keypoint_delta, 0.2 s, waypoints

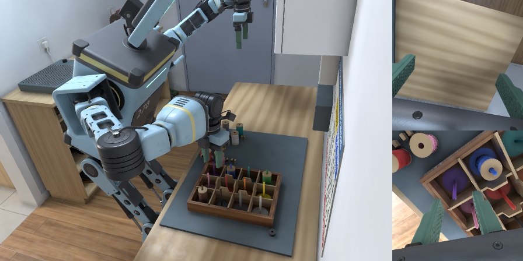R -8 656 812, 0 100 -1, 76 -1 -65, 40. L 152 442 1326, 0 100 0, 33 0 94, 110. Base. Camera 751, -5 55 83, 100 9 0

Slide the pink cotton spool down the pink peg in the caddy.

R518502546506500509493501496 L500500500 B500500500
